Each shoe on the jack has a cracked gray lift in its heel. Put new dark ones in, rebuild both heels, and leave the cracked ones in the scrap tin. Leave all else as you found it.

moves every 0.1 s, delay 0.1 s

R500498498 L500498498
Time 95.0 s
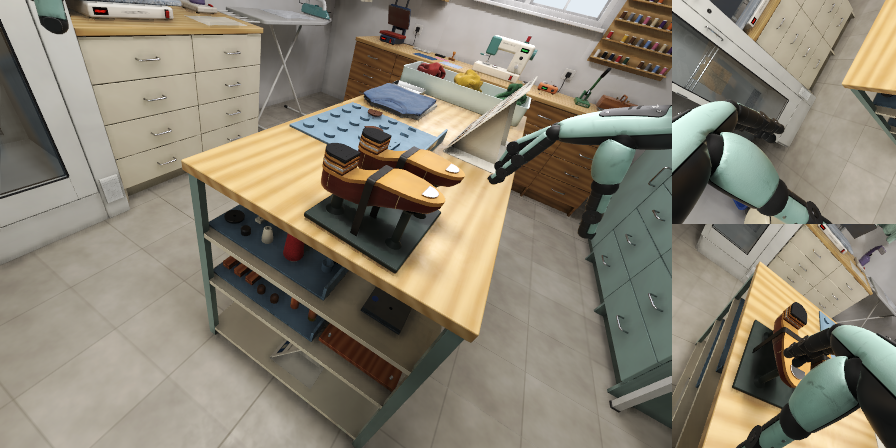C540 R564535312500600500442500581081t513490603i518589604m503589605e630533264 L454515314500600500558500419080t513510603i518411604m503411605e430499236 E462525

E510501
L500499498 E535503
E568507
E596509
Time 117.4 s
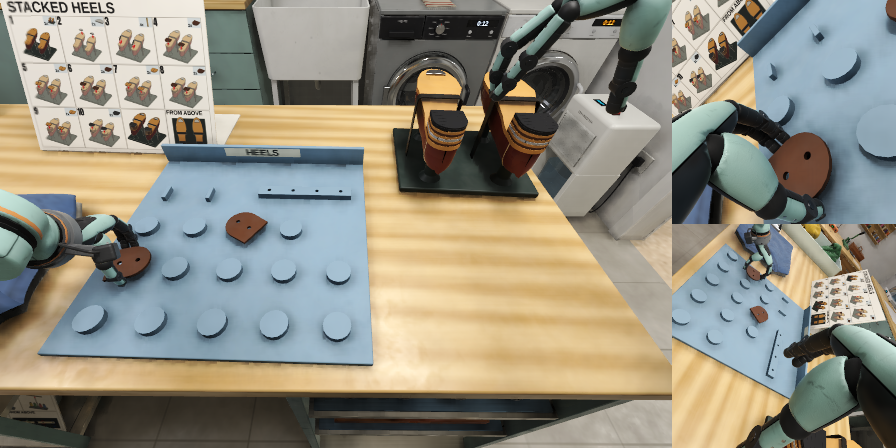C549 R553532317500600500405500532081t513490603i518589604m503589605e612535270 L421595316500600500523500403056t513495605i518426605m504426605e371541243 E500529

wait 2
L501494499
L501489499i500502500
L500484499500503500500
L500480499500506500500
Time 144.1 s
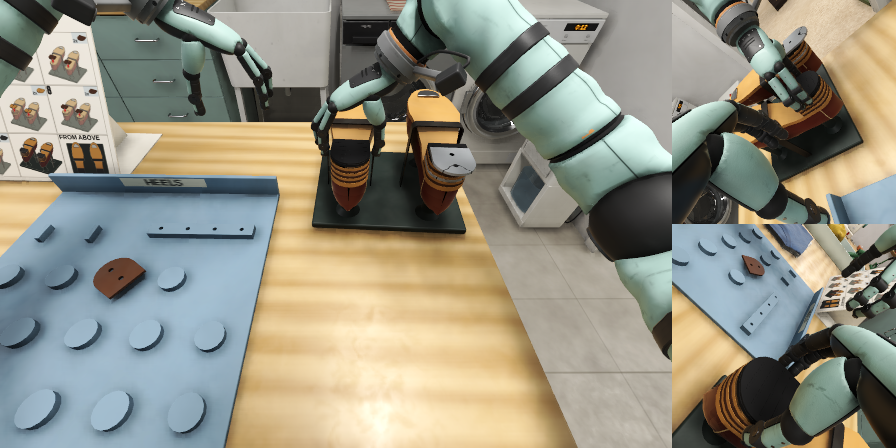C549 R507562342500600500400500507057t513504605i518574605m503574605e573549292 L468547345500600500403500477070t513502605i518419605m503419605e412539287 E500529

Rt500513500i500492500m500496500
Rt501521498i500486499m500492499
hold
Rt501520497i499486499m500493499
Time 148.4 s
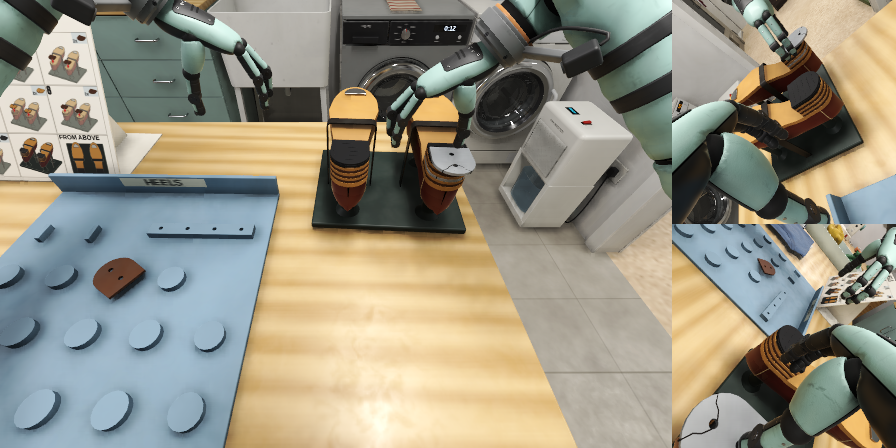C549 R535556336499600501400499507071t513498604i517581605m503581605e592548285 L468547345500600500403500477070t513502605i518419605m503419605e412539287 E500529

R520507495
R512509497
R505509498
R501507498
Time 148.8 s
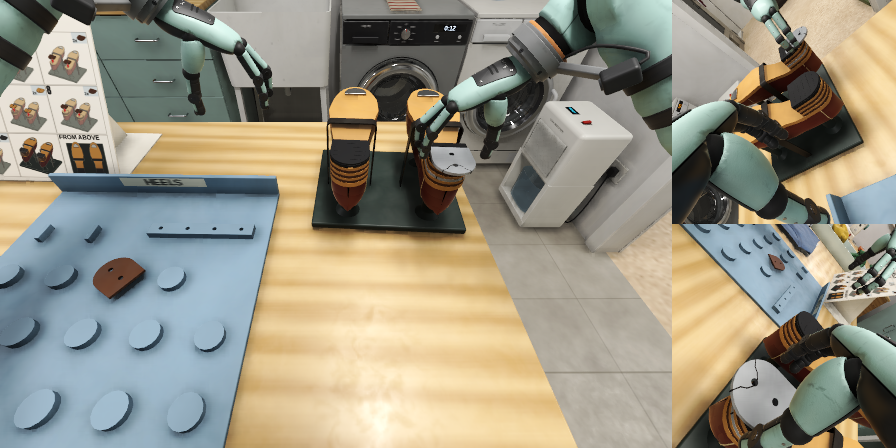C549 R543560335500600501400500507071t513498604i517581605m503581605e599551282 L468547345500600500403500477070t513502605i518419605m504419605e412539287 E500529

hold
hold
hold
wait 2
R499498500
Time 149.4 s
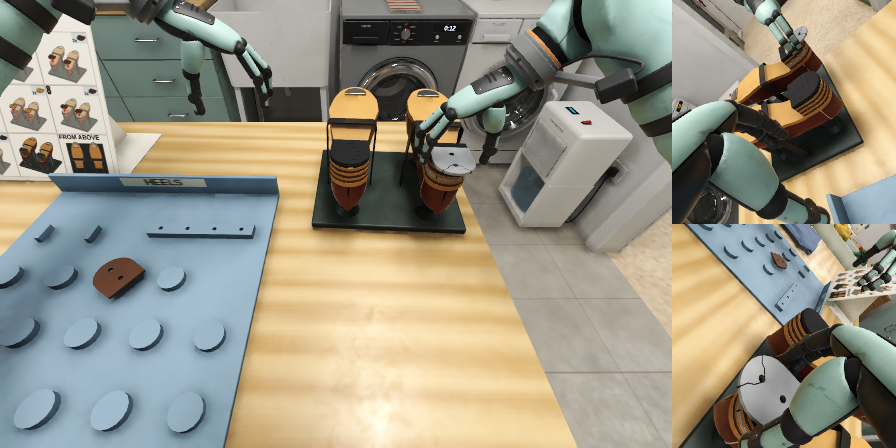C549 R543561334500600500400500507071t513498604i517581605m503581605e599552281 L468547345500600500403500477070t513502605i518419605m503419605e412538287 E500529

hold
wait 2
Rt500505500i500495500m500495500
R500498498500501500500i500490500
Rt500505500i500495500m500495500
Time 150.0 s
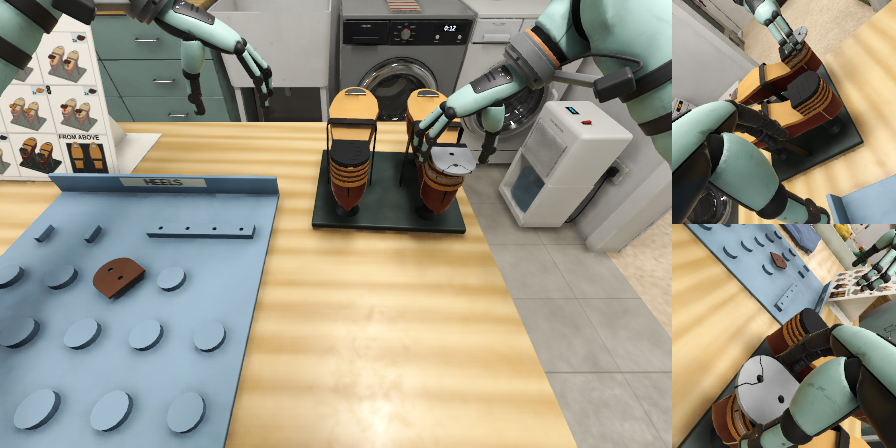C549 R542561335500600500400500507069t513498604i517580605m503580605e599552281 L468547345500600500403500477070t513502605i518419605m503419605e412538287 E500529

Rt500505500i500496500m500495500
Rt500505500i500497500m500495500
Rt500501500i500499500m500499500
Rt500503500i500498500m500499500
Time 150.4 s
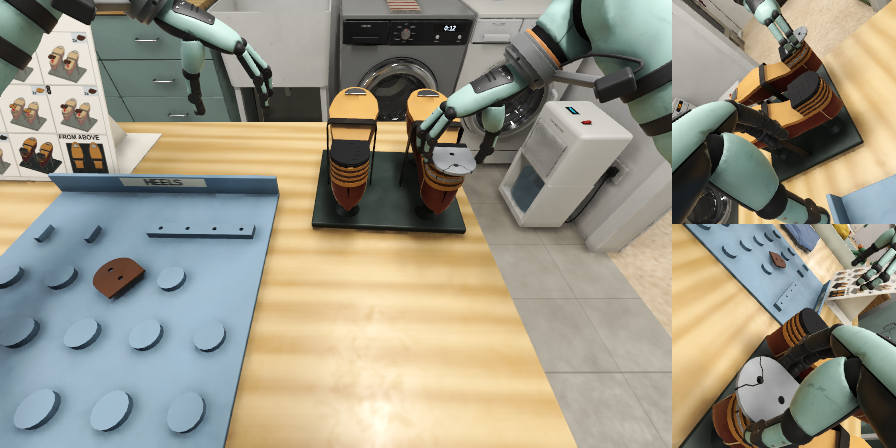C549 R543561335500600500400500507057t513504604i517573605m504573605e599552281 L468547345500600500403500477070t513502605i518419605m504419605e412538287 E500529

R500497498m500501500
R500493498t500504500i500498500m500499500
R499489499500501500500i500497500
R496486497500505500500
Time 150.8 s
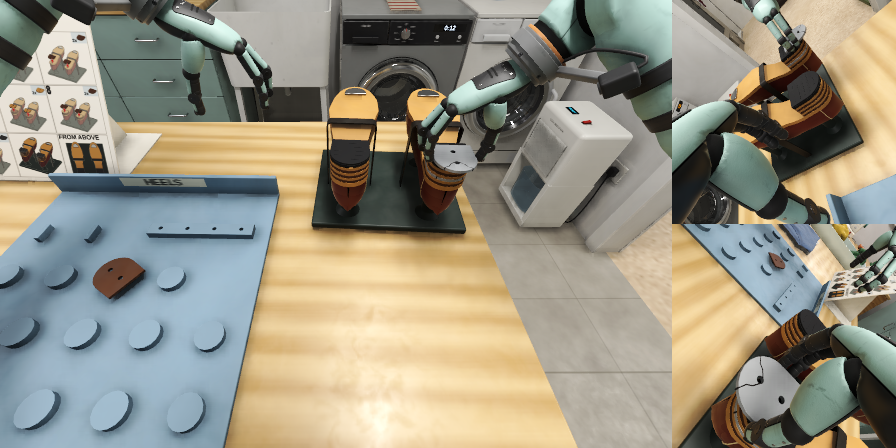C549 R542559334500600500400500508056t513505604i517573605m504573605e599551281 L468547345500600500403500477070t513502605i518419605m503419605e412538287 E500529

R492485495500511500500
R489488494500515501500
R488493493500517501500
R488495493500518500500
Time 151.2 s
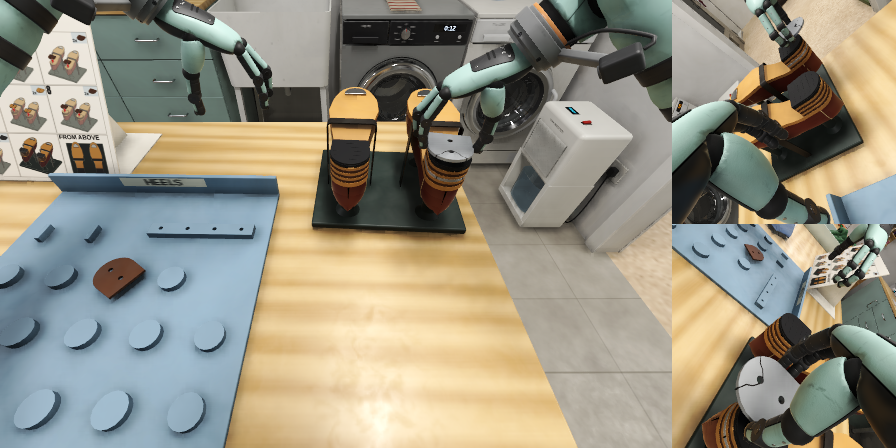C549 R539555333500600500403500526055t513505604i517573605m504573605e600548281 L468547345500600500403500477070t513502605i518419605m503419605e412538287 E500529

R487494493500518500500
R487493492500518500500
R487493492500518500500
R487494493501518500500
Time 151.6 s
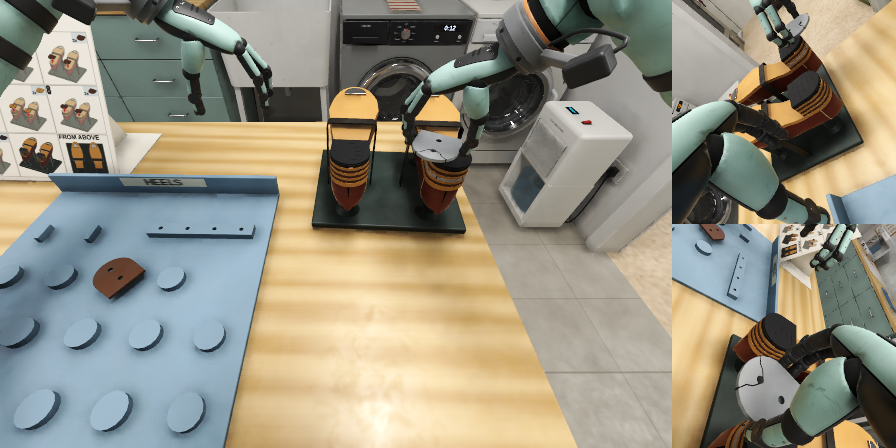C549 R533553330500600500414500552055t513505604i517573605m504573605e602545279 L468547345500600500403500477070t513502605i518419605m504419605e412538287 E500529

R487494493501518501500 L499499498
R487494493500518501500 L497499494500499500500
R487493493500518500500 L494498489
R487493492500518500500 L488498481500498500500
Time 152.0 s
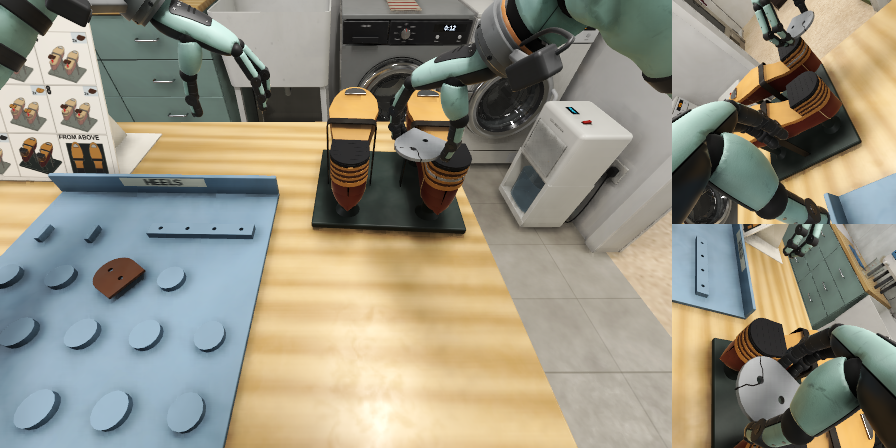C549 R527551328500600500432500574055t513505604i517573605m504573605e602540279 L467547343500600500403500476070t513502605i518419605m504419605e411539287 E500529

R487493492500518500500 L482498472
R487493493500518500500e486488506 L477498464500497500500
R487493493500518500500 L475497460500497500500
R487494492500518500500 L477497463499498500500
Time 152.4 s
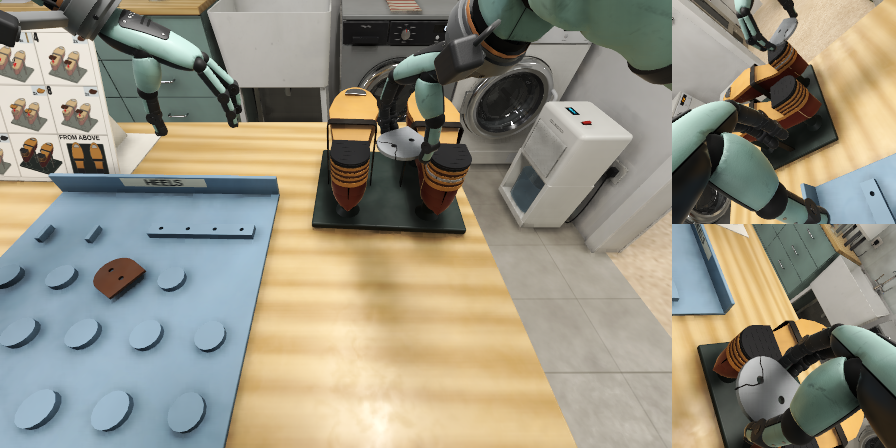C549 R522549325500600500456500590055t513505604i517573605m504573605e598533281 L458547331500600501404500472070t513502605i518419605m504419605e398540280 E500529

R488494493500518500500 L481498469499498500500
R491495495501514500500 L487498478499498500500
R494496496501509500500 L492499486
R498497498500505501500 L497499493
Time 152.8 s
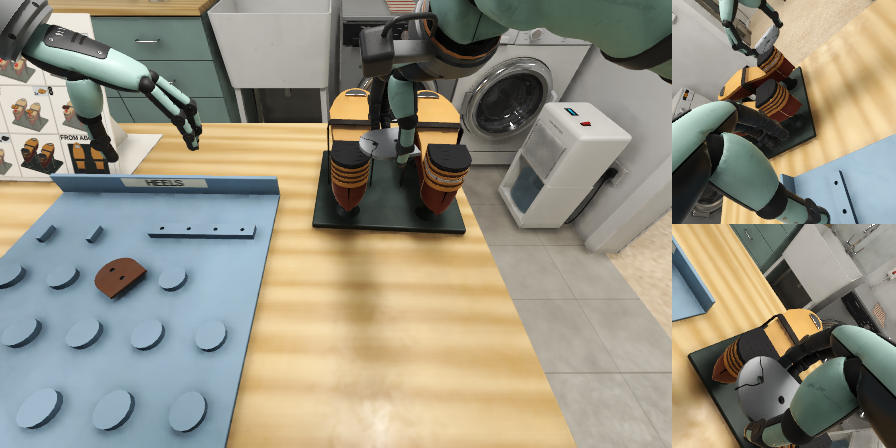C548 R517547323501600501478499598055t513505604i517573605m504573605e592525282 L451547319500600501405500469070t513502605i518419605m504419605e387540269 E500529

hold
R501499499500500500500 L501498499
hold
hold
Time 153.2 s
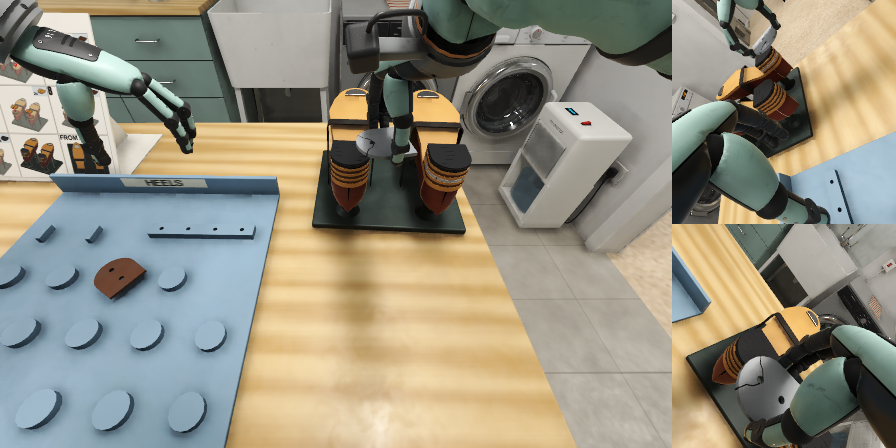C549 R516547323500600500481500598055t513505604i517573605m504573605e591524282 L450547319500600500405500469070t513502605i518419605m504419605e385540267 E500529

hold
R501498498
hold
R501499498
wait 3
B500501500
B500504501
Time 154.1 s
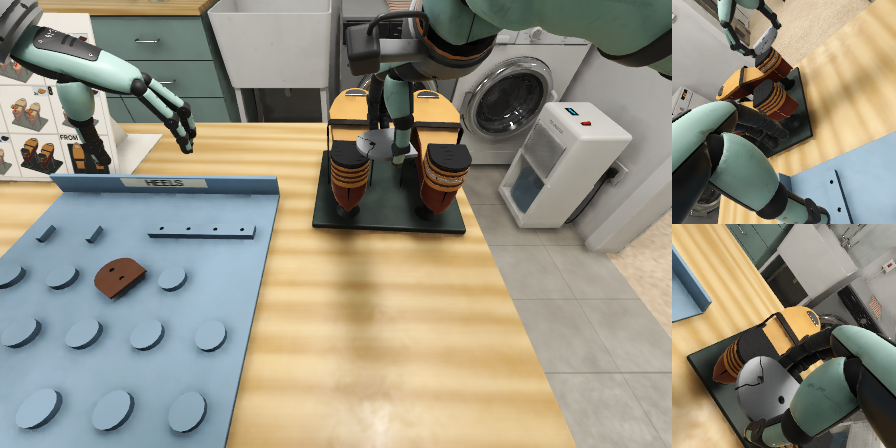C549 R516547323500600500481500598055t513505604i517573605m504573605e591524282 L450547319500600500405500469070t513502605i518419605m504419605e385540267 E500529

B500509501
B500515502
B501520503
B501524504
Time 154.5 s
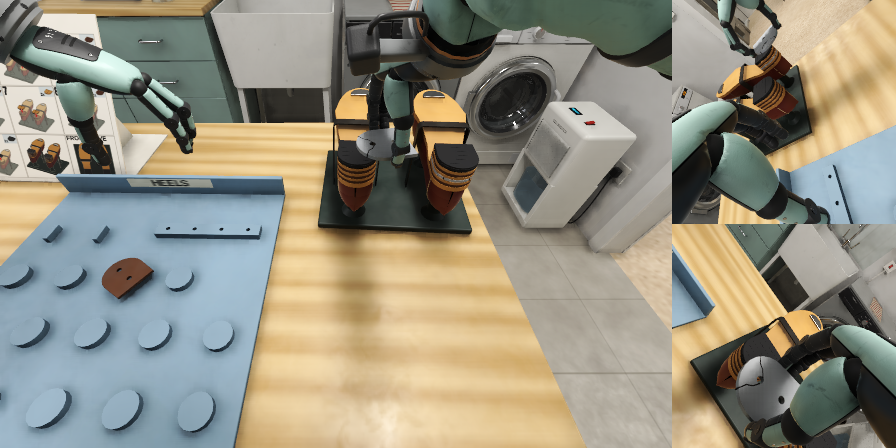C549 R516547323500600500481500598055t513505604i517573605m504573605e590524282 L450547319499600500405500469070t513502605i518419605m503419605e384540267 E500529

B500528505
B500533506
B500538507
B500542507
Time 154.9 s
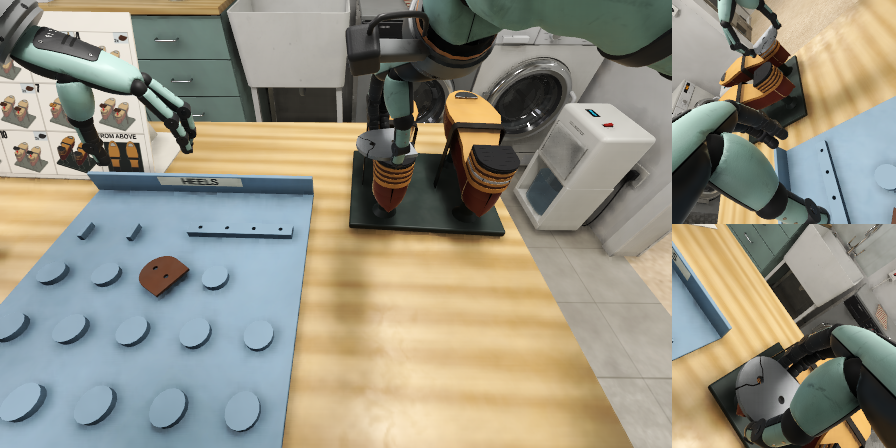C549 R516547323500600500481500598055t513505604i517573605m504573605e590524282 L450547318500600500405500469070t513502605i518419605m503419605e385540267 E500529

B501546508
B501550509
B500553509
B500556509
